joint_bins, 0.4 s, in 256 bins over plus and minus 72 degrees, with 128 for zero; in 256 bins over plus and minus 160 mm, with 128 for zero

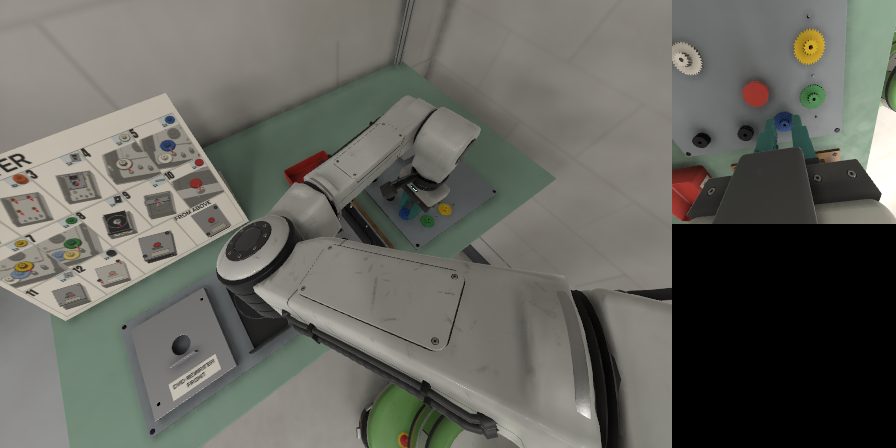R joints -39 62 103 116 -60 -91 11, 632 -154 27, 0 0 -100, -100 1 0, 24. Torso joints 511. Base. Head -34 64. Camera 493 160 542, 36 -25 -90, -57 -82 0

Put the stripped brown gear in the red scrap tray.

121 133 124 138 121 122 127 70 128 128 128 128 128 128
